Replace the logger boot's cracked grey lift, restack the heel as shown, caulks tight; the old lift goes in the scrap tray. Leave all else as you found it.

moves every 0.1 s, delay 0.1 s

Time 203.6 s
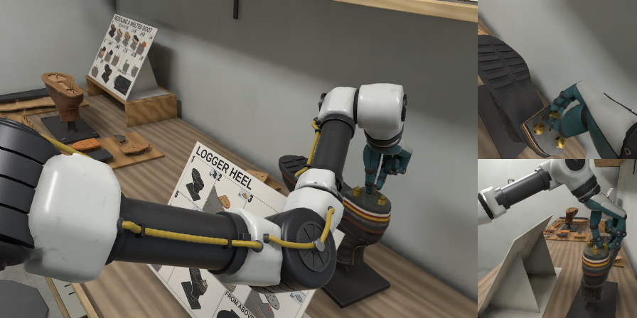C526 R575606435500600499549501587010t516534624i523559626m506559625r491540559l479539553e520584352

R499497499501461500500t498512497r500501499l500501499
R500497499501466500500
R499498499500475500500
R498498499500487500500i499494498r500501499l500501499
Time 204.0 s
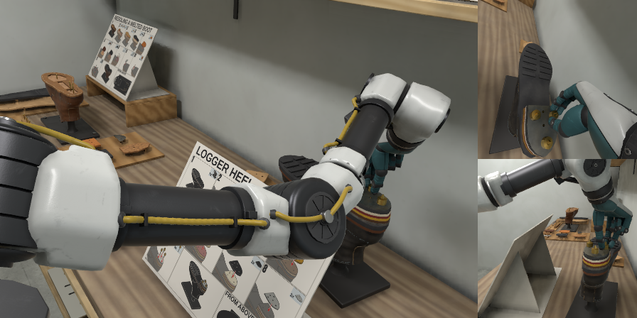C526 R575606436500600500496500600010t516533624i523559626m506558625r490541557l478541552e521574358

hold
hold
R500498498500512500500t498510497i499495499m500497499
R500498498500524500500t499504499i500498499m500499499
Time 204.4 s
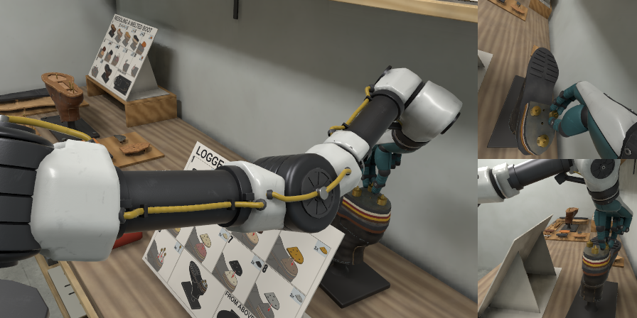C526 R575606436500600500484500599010t516533625i524559626m506558625r490542556l478542551e520569362

R499498498500534499500t500499500i500501500m500501500
R499498499500539500500t500497500i500503500m500503500
R499498499500543500500t500495500i499505500m500504500
R498499499500547500500
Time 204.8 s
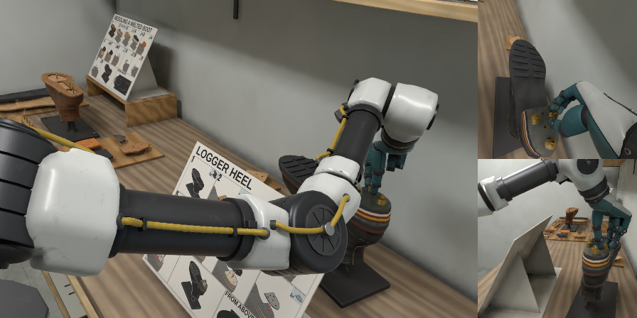C526 R575606435500600499525501597014t516532625i524561626m506560625r490542556l478542551e522580353

R497499499500549499500t500498500r500499501l500499501
R497498500500551499500i500501500m500501500r500500503l500500503
R498498500500552500500m500501500r500499504l500499504
R498499500500552500500r500499507l501497504
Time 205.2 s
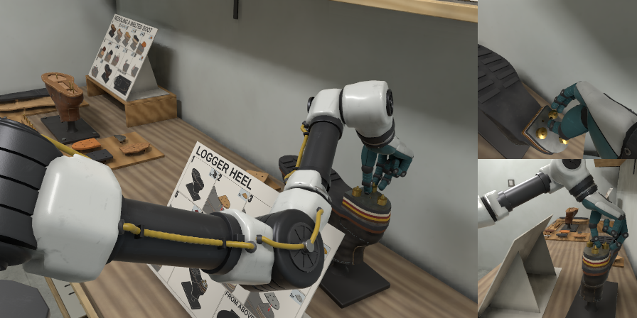C526 R575606435500600500580500559021t515528625i523564626m506564625r490541557l478541552e515587357

R498499500499549499500t500501500l501498505
R498498499499543499500r500499504
R498497498499531500500r500500502
R497498498499517500500r500500502l500500502
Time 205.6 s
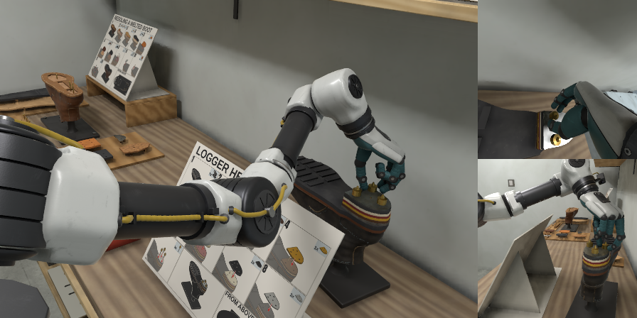C526 R575606436500600501600500496021t515529625i523565626m506565625r490540564l479539558e504582374

R498498498
hold
hold
R498498499500499500500t500504500i500496500m500496500
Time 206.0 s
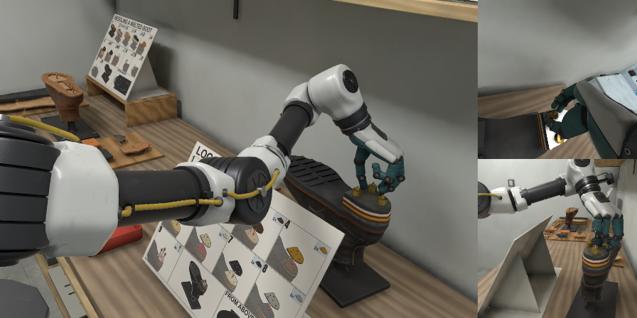C526 R575606436500600500598500481020t515529625i523565626m506565625r490540566l478539560e502578378

R498498499500498500500t500506500i500494500m500495500
R498498499500497500500i500494500m500495500
R499498498500497500500t500502500i500499500m500499500
R499498498500496500500t500506498i500498499m500499499r500500499l501500499
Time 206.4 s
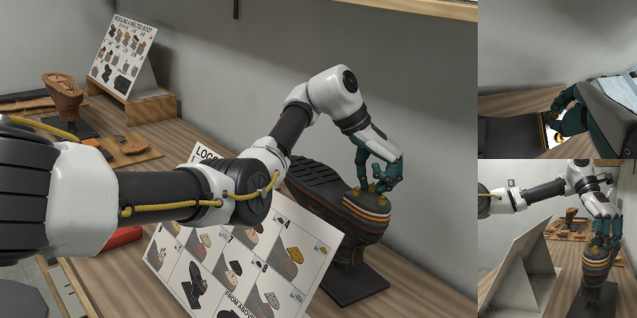C526 R575606436500600500599500483013t515532625i523560626m506560625r490540566l478539560e502579378

R499498498500492500500t501511496i499496498m500497498r500500497l501500497
R499498498500483500500t501514495i499494497m499495497
R500498498500473500500r500500497l501500497
R500497498501463500500i499493498m500495498r500500497l501500497
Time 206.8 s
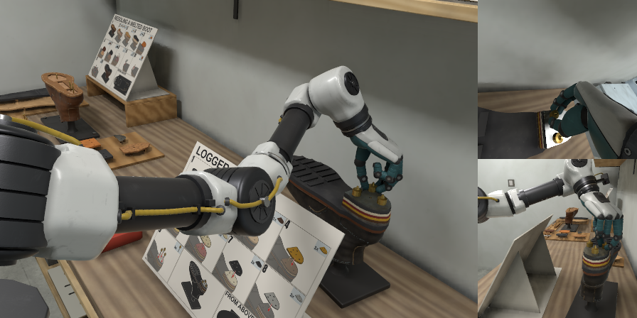C526 R575606436499600500600501496011t516534624i523560625m506560624r490540564l479539557e504582374

R500497498501456500500t500513496m500496499
R500497498501452500500r500500497l500500498
R500497498500450500500t499513496r500500497l500500498
R499497499500450500500
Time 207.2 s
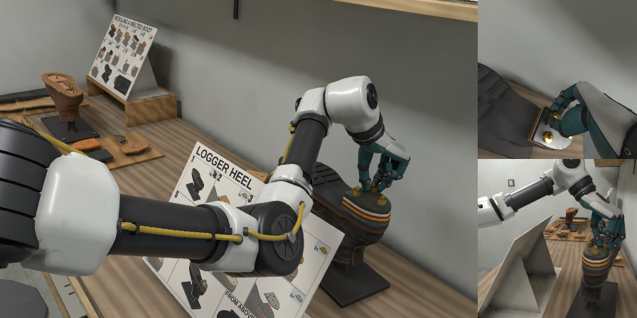C526 R575606435499600500586501551010t517534624i523559625m506559624r491540561l479539555e513587360

R499498499501451500500r499501498l500501498
R499498499501454500500
R500498498501457500500
R500498499501461500500t498512496r500501499l500501499
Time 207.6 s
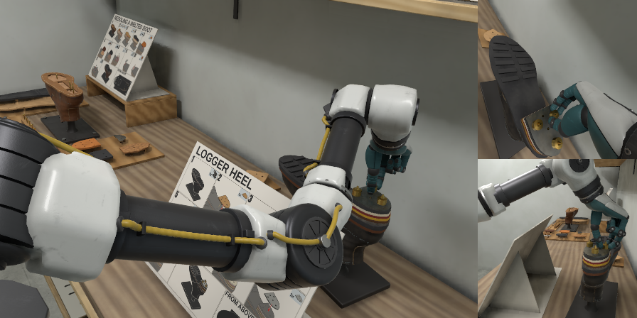C526 R575606435500600499535501594010t516534624i523559625m506559624r490541558l479540552e521581352

R500498499501466500500
R499498499501474500500
Rr500501499l500501499
R499498499500496500500
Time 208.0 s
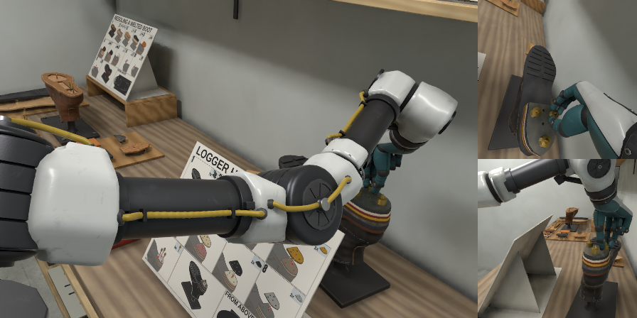C526 R575606435500600500488500599010t516534624i523559625m506559624r490541557l478541551e521571361

hold
hold
R499498499500511500500t498510497i499495498m500497499r500501500
R499498499500523500500t499504499i500498499m500499499
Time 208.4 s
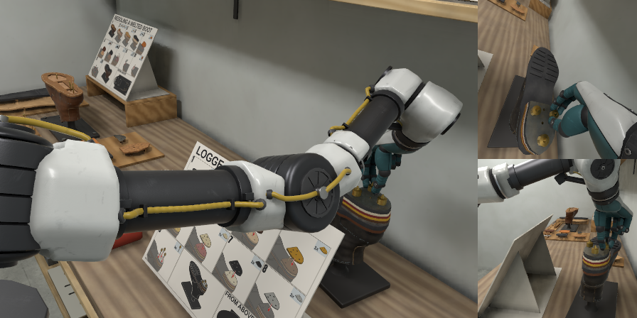C526 R575606435500600500484500599010t516534624i523559625m506559624r490542556l478542551e520569363

R499498499500532499500t500499500i500501500m500501500r500499500
R499498499500538499500t501497500i500503500m500503500r500499500
R499498499501542500500t501497500i500504500m500503500
R498498500501546500500
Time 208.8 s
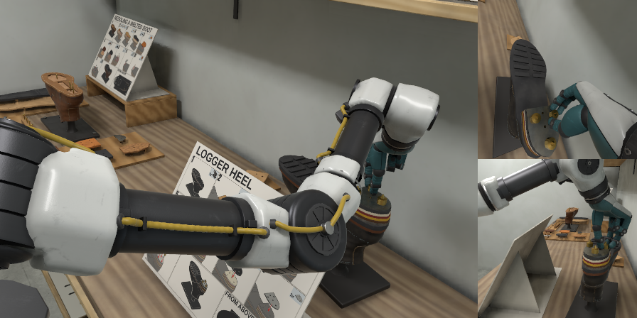C526 R575606435500600499524501597014t516532624i524561625m506560624r490542556l478542551e522580353

R497498500500549500500t500499500i500502500m500502500r500500501l500500501
R497498500500551500500t499499500r500500503l500498504
R498498500500552500500r500500503
R498498499499552500500m500501501r500500504l500500503
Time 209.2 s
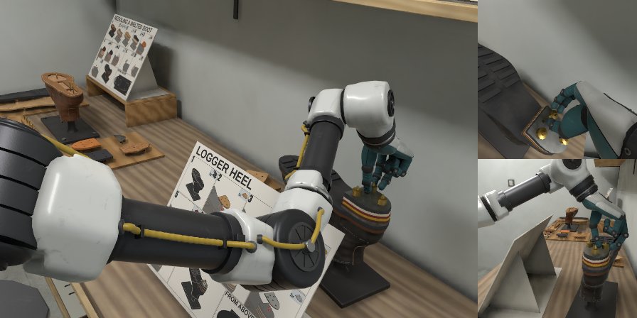C526 R575606435499600501580500561018t517530624i524564625m506563624r490542557l478541552e515587357

R498498499499549499500r500500503l500500503
R497498499499543499500l501500502
R497498499499533500500r500500502
R498498499499518500500l501500501
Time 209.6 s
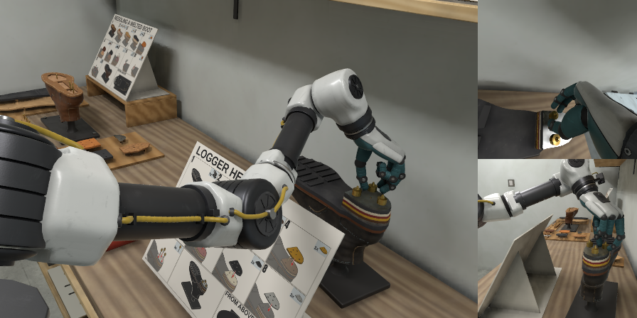C526 R575606436500600501600500497020t516529624i524564625m506564625r490542562l478540556e504583374

Rt499500500r500500502l500500502
R498498498
Rm500501500r500500502
Rt500502500i500498500m500497500r500499502l500499502
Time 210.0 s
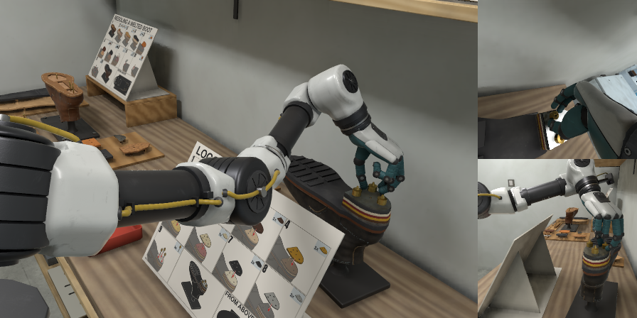C526 R575606436500600500598500481020t515529624i524564625m506564625r490542564l478540558e502579378

Rt500505500i500496500m500495500
R498498499500499500500i500496500
R499498498500498500500t500505500i500495500m500495500
R499498498500497500500t500502499i499500500m500499499
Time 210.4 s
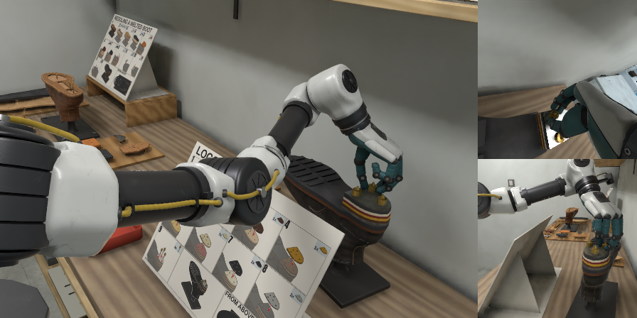C526 R575606436500600500598500482014t515532625i524561625m506560626r490541566l478539560e502579378

R499498498500496500500t501506498i499498499m500497498r500500499l501500499
R499498498500494500500t501512496i499497498m500496497r500500497l501500497
R499498498500486500500t501513496i500495498m500494498
R499498498500476500500r500500497l501500497
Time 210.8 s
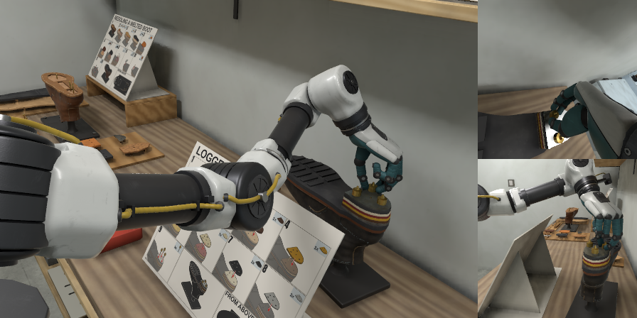C526 R575606436500600500599500488011t515533624i523560625m506559625r490541564l479539559e502580377

R500497498500466500500r500500497l501500497
R500497498501457500500
R500498499501452500500t499512496m500496498r499500497l500500498
R499497499501451500500i499496499r499500497l500500498
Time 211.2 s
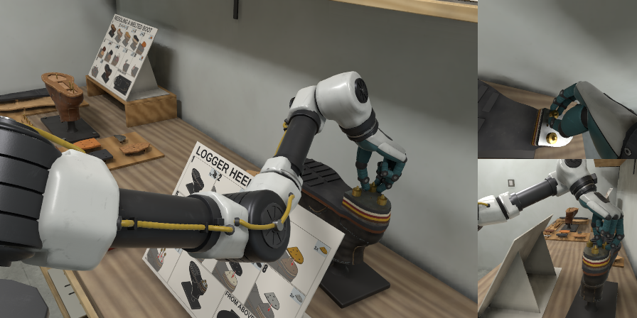C526 R575606435500600500595501531010t517533624i524559625m506558625r491540561l480539555e509587365

R499497499500451500500
R499498500500451500500r500501498l500501498
R499498500501452500500
R499498499501456501500
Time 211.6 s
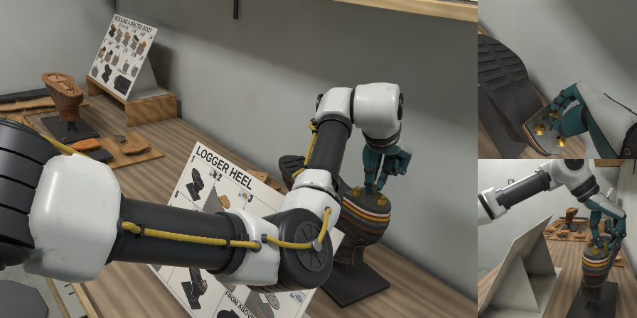C526 R575606435500600499553501585010t517534624i524560625m506558625r490540558l479540553e519584353

R500498499501460501500t498511496r500501499l500501499
R500498500501465500500
R499498500501471500500
R498498499501483500500t497511497r500501499l500501499
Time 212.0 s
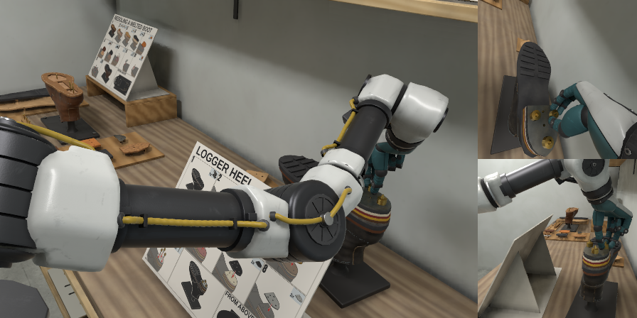C526 R575606435500600499500501600010t517534624i524560625m506558625r490542557l478541551e521575357

R498498499500493500500
hold
hold
R498498499500503500500
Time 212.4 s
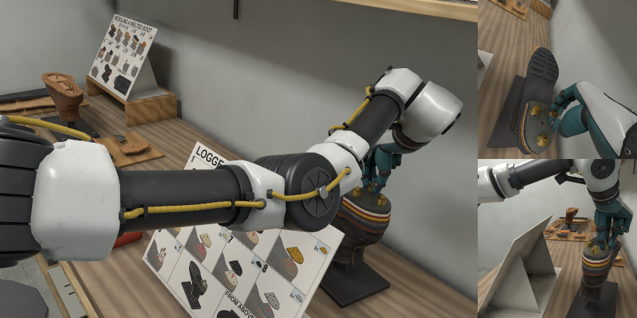C526 R575606435500600500484500599010t516534624i524560625m506558625r490542556l478542551e520569363

R499498499500512500500t499505498i500498499m500498499
R499498499500522500500t501500500i500501500m500501500
R498498499500531499500t500498500i500503500m500502500
R498498498500538500500t500497500i500504500m500503500
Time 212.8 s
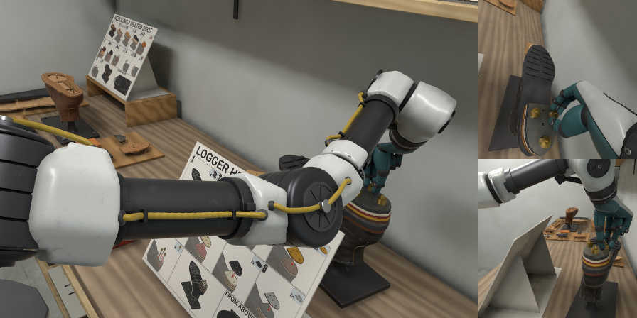C526 R575606436500600499498501600012t516533624i524560625m506559625r490542556l478542551e521574358

R497498499501542500500m500503500
R498498500501546500500
R498499500500549500500t500499500m500502500r500498503l500499501
R498498500500550500500m500502500r500498506l501498505
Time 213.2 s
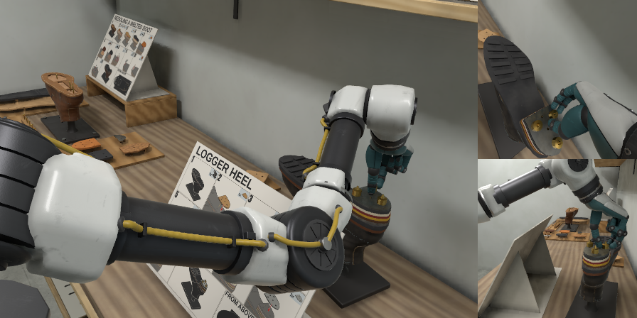C526 R575606435499600500554500584018t516530624i524564625m506562625r490542556l478542551e520584352

R498498500499552500500r500499505l500498504
R498499499499552500500r500500503l501499506
R498499499499549499500t499499500i500501500r500500502
R497498499499543499500r500500502l501499504
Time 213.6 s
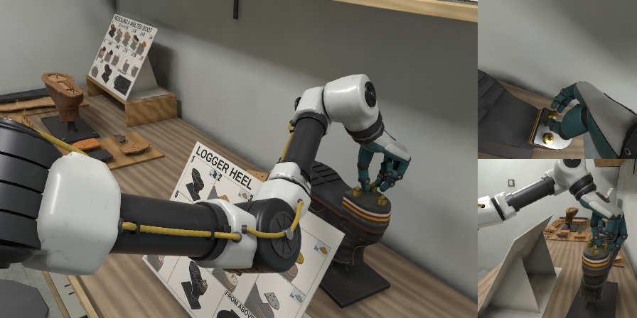C526 R575606435499600501596501528019t516529624i524564625m506564625r490541561l478540555e509587366

R497497499499533500500r500500502l500500502
R497498499499518500500r500500502l500500501
R498498498r500500502
R498498498499501500500r500500502
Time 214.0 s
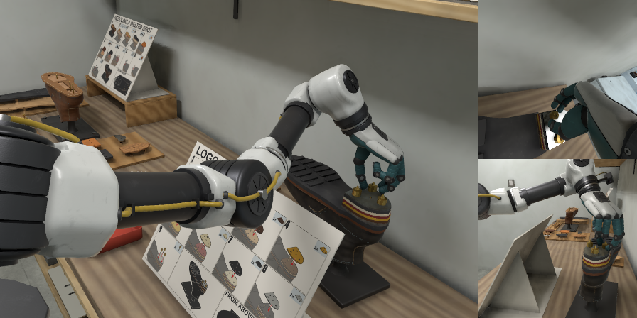C526 R575606436500600501598500482020t515529624i524565625m506564625r490541564l479539559e502579378

hold
R498498499
Rt500502500m500499500
R499498499500499500500t500504500i499497500m500496500
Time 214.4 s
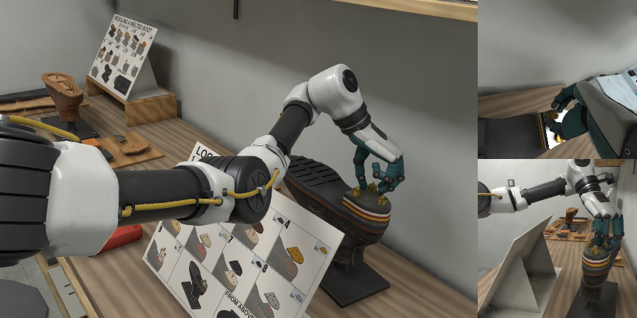C526 R575606436500600500598500481020t515529624i524565625m506564625r490541566l479539559e502578378

R499498498500498500500
Rt500504500m500496500
R499498498500498500500t500499500i500497500m500496500
R499498498500496500500i500497501
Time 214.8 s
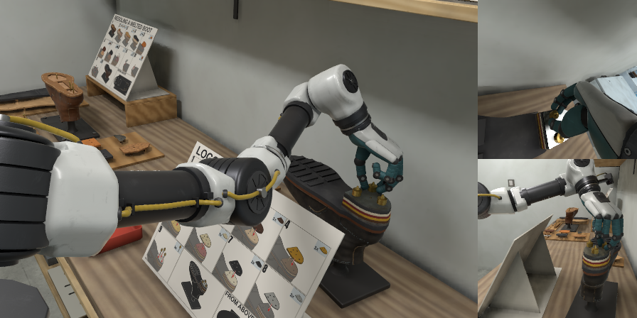C526 R575606436500600500599500483014t515532624i523562625m506560625r490541566l479539559e502579378

R499498498500493499500m500501500
R498498498501486500500t500501500m501500500
R498498499501477500500t500506499i500499499m500498499
R499498498500465500500t501508498m500496499r500500497l500500497
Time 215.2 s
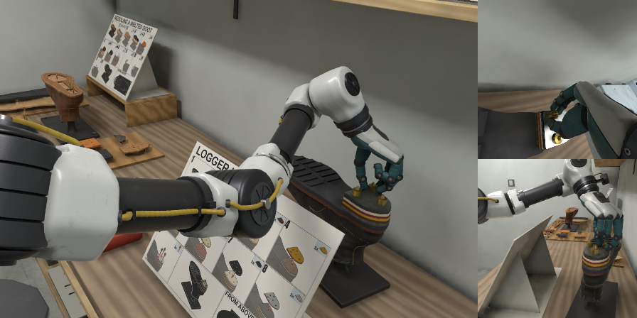C526 R575606435500600500600500498014t515530624i523560626m507559625r490541566l479539559e503582375

R498498499500457500500
R499497499500453500500t500507498i499497499
R499497499501451500500t499507498i499496499m500497499r500500497l501501498
R498497499501451501500t498508497i499495498m500496498l501501498
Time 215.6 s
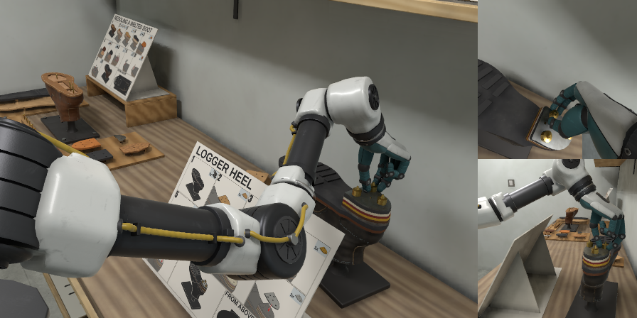C526 R575606435500600499584500555011t517533624i523560625m506558625r490540563l478539556e512588361

R498497499501451501500t498509497r500500497l501501498
R498497499501453501500t499510497i499494498m499494498r500500497l500500498
R498497499501456500500l500500498
R499497499501461500500r499501497l500500498
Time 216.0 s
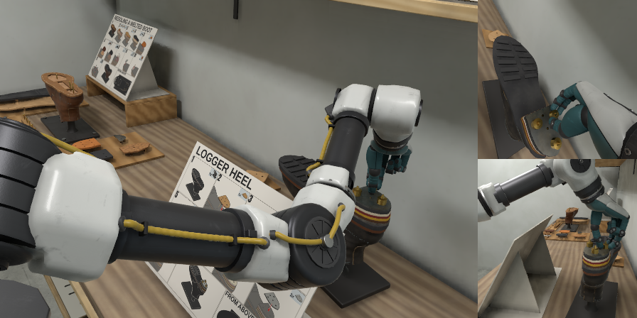C526 R575606435500600499531501595010t516533624i523560625m506558625r491541559l479540553e521582351

R499497498500465500500l500501498
R498497498500472500500t499510497
R498497498500483500500
Rm500495497r500502499
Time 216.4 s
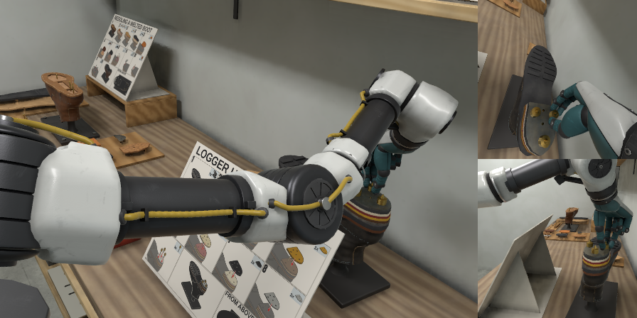C526 R575606436500600500487501599010t516533624i523560625m506557625r490541557l478541551e521572360

hold
hold
hold
R498497498500512500500t498509497i500496498
R498497498500524500500t499504499i500498499m500498499
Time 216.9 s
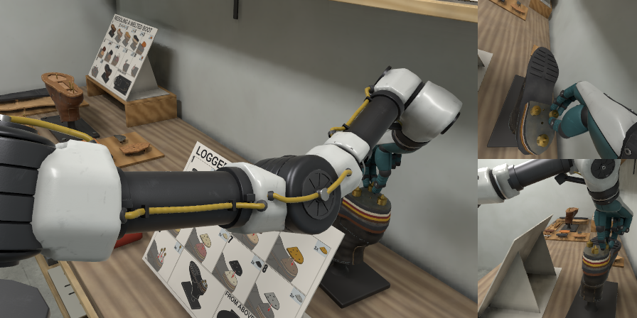C526 R575606436500600499484501599010t516533624i523560625m506557625r490543556l478541551e521570362

R498497497501534500500t500499500i500501500m500501500
R499497498501538500500t501497500i499503500m500502500
R498498498500541500500t501497500i499503500m500502500
R497498499500546500500
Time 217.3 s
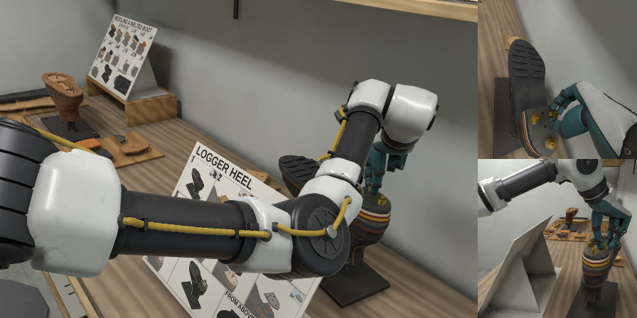C526 R575606435500600500526500597013t515532624i524562625m506559625r490543556l478541551e522580351

R497499500500550500500t501500500
R498499500500552500500
R499499500500551500500m500502500
R498499500499551500500t499499500i501501500m500503500r500500503l501498503
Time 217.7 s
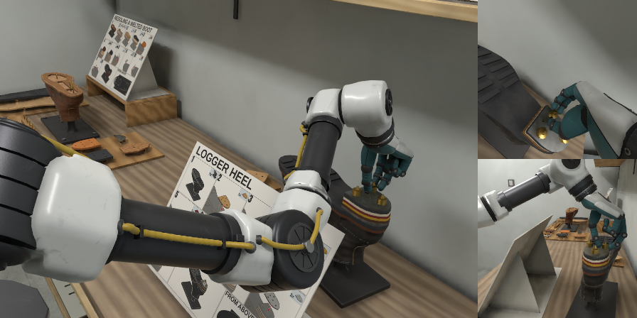C526 R575606435500600500581500559016t516530624i523563625m506561625r490543556l478541551e515587357

R498499500499549500500m500503500r500500504l500498505
R497498500499542500500
R497498499499532499500r500500502
R497498499499516499500r500500502l501500502
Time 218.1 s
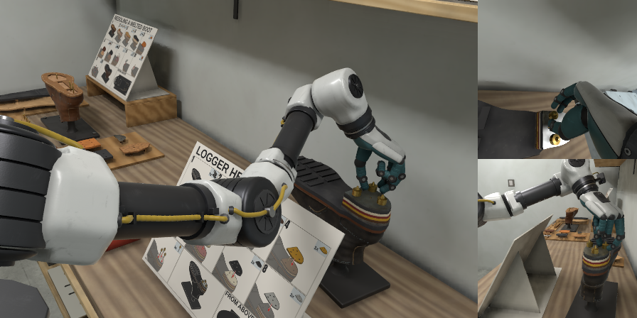C526 R575606436499600501600501495020t515529624i524564625m506564625r490543560l478539555e504582374

R498499498499505500500
Rr500500502
Rm500501500r500500502l500500502
Rt500502501i500498501m500497501r500497504l500500502
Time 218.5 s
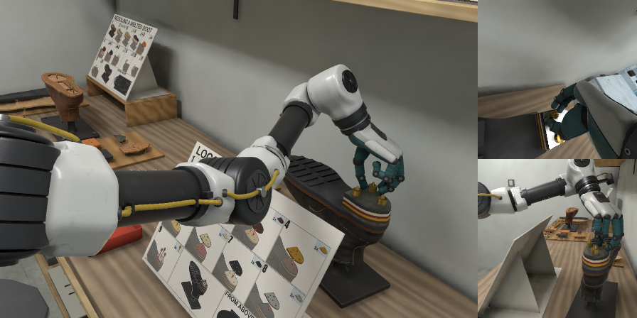C526 R575606435500600500598500481020t515529624i524564625m506564625r490543562l479539557e502578378

R498497499500499500500t500503501i500497501m500496501l500500502
R498497499501498500500t500504500i500496500m500495500
R499498499501498500500t500505500i500494500m500495500
R499498499500498500500t500503499i500498499m500498499
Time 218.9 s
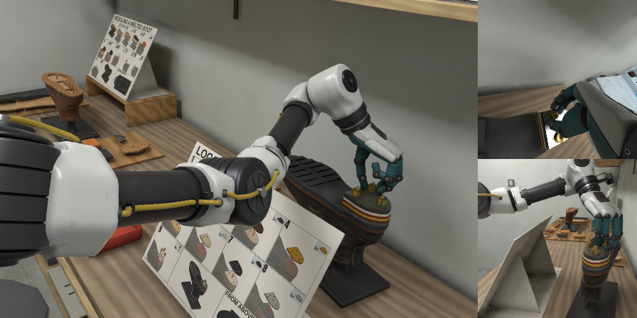C526 R575606436500600500598500482014t515531625i524562626m506561626r490540566l479539559e502579378

R499498499500496500500t500507498i499497499m500497498r500500499l500500499
R499498498500493500500t501512496i499496498m500496497r500500497l501500497
R499498498500485500500t501513496i499495498m500495497
R499498498500475500500t501513496i499495498m500495498r500500497
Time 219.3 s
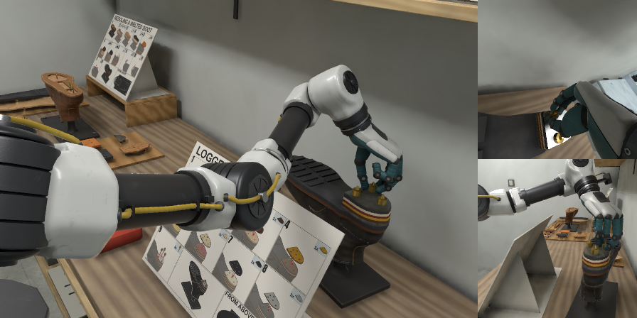C526 R575606436500600500599500488011t515533624i524559625m506559625r490540565l479539558e503580376

R500497498500464500500r500500497l501500498
R499497498501457500500l500500498
R499498498501452500500r500500497l500500498
R499498498501451500500r500500497l500500498
